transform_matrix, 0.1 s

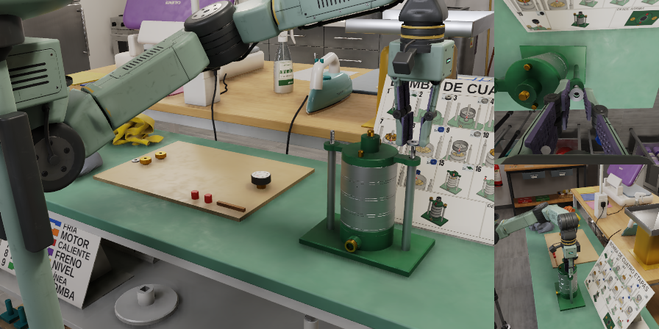R 603 -461 228, 0 0 -100, -2 -100 0, 19. Base. Camera -210 -719 495, 75 55 -36, 58 -81 -4
matrix: 1.000 -0.021 0.000 0.603 -0.021 -1.000 -0.001 -0.461 0.000 0.001 -1.000 0.228; gripper: 0.019
base: 0.000 0.000 0.000

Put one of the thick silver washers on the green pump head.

matrix: 1.000 -0.021 0.000 0.603 -0.021 -1.000 -0.002 -0.461 0.000 0.002 -1.000 0.222; gripper: 0.010
